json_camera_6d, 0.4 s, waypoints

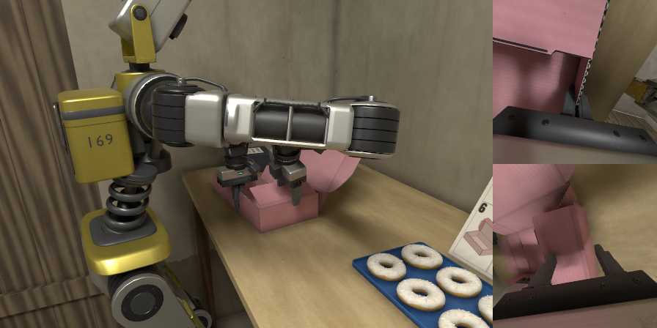R 114 74 944, 11 75 66, 41 57 -71, 72. L -22 120 1041, 5 94 32, -91 18 -38, 3. Base. Camera 477, -5 -95 -32
{"right": {"position": [0.114, 0.074, 0.944], "rotation": [0.907, -0.343, 0.244, 0.408, 0.570, -0.713], "gripper": 0.072}, "left": {"position": [-0.022, 0.120, 1.041], "rotation": [0.418, 0.273, -0.867, -0.907, 0.181, -0.380], "gripper": 0.003}, "base": [0.000, 0.000, 0.000]}

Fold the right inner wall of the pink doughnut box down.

{"right": {"position": [0.115, 0.081, 0.950], "rotation": [0.907, -0.342, 0.248, 0.407, 0.554, -0.726], "gripper": 0.075}, "left": {"position": [-0.022, 0.121, 1.040], "rotation": [0.412, 0.272, -0.870, -0.910, 0.174, -0.376], "gripper": 0.000}, "base": [0.000, 0.000, 0.000]}
